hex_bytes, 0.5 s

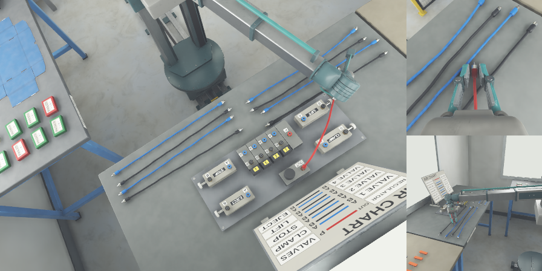R 342 1047 588, 21 71 68, 96 0 -29, 21. Base. Camera 1066, -18 93 32, 98 19 0

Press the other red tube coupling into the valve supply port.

8027FE808800800800FFF800800800
